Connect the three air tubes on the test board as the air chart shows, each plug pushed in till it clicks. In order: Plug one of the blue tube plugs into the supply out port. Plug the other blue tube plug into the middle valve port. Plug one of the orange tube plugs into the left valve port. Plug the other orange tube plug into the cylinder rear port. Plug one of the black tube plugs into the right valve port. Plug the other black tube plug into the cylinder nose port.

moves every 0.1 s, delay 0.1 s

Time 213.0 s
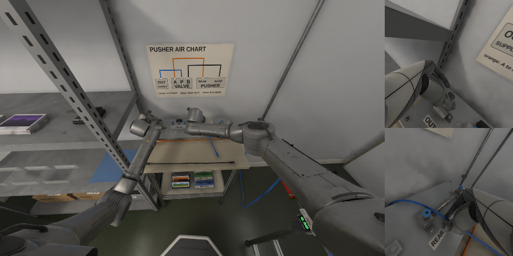C545 R522659410490597522593501538001t516538635i517564636m507547580r489544571e560586322 L438636413548558566582499442005t517465622i519434624m507453580r489456571e428637282 E503544

Rt501505500i501493500
Rt501505500i501493499
Rt501506499i501493498
Rt501507499i501493498
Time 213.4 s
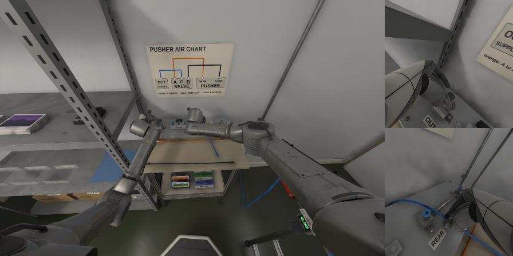C545 R522658410490597522593501538000t517541635i518559636m507547580r489544571e560586322 L438636413548558566582499442005t517465622i519434624m507453580r489456571e428637282 E503544

Rt501507498
Rt501510497i501489497m500500498r500500498
Rt501515495i502484495m500500496r500500497
Rt502515495r500500497
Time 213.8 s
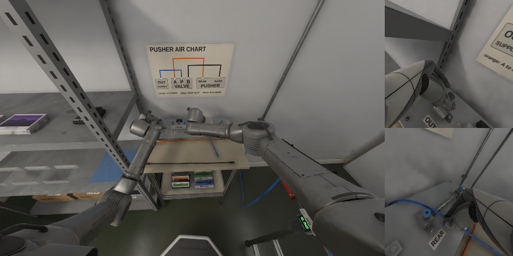C545 R522658410490597522593501538000t517542635i518558636m507547580r489544571e560586322 L438636413548558566582499442005t517465622i519434624m507453580r489456571e428637282 E503544

Rt502515495m500500497r500500497
Rt502514495m500500497r500500497
Rt501514495m500500497r500500497
Rt501514495m500500497r500501497
